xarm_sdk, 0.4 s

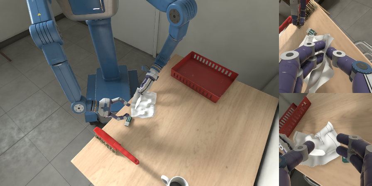R 556 129 84, 3 93 -37, 81 -24 -53, 36, tips 0 -27 146, 12 26 147, -12 26 146. L 425 225 61, 62 -65 -45, -72 -24 -65, 0, tips 0 9 147, 12 -8 148, -12 -6 148. Camera 997 153 799, -60 6 -80, 13 99 -2
right.set_servo_cartesian([556.1, 128.8, 84.1, -124.9, -49.3, 26.0])
right.set_gripper_position(239)
right.move_thumb(0.0, -26.8, 145.9)
right.move_index(11.5, 26.0, 146.9)
right.move_middle(-11.5, 25.5, 146.5)
left.set_servo_cartesian([425.0, 225.2, 61.5, -124.4, -37.8, -113.5])
left.set_gripper_position(0)
left.move_thumb(0.0, 8.9, 146.9)
left.move_index(11.5, -8.0, 148.1)
left.move_middle(-11.5, -5.6, 148.3)

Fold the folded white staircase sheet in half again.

right.set_servo_cartesian([556.1, 128.9, 84.3, -124.9, -49.4, 26.0])
right.move_thumb(0.0, -27.0, 145.9)
right.move_index(11.5, 26.1, 146.8)
right.move_middle(-11.5, 25.7, 146.4)
left.set_servo_cartesian([414.9, 222.0, 43.5, -136.3, -33.7, -102.7])
left.move_thumb(0.0, -6.3, 140.0)
left.move_index(11.5, 3.7, 143.1)
left.move_middle(-11.5, 7.4, 142.5)
